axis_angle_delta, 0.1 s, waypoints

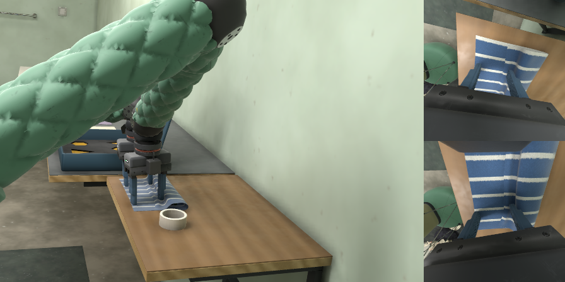R 595 270 16, 7 0 -100, 99 12 7, 65. L 607 396 16, 7 0 -100, 99 -10 7, 57. Camera 215 -846 476, 43 87 -24, 90 -41 11

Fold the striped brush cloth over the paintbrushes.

right position: 0.3 0.0 -0.4; rotation: -0.50 -0.87 0.06 0.5; gripper: 7.0
left position: 0.2 -0.1 -0.3; rotation: -0.09 -0.94 0.34 0.7; gripper: 6.0
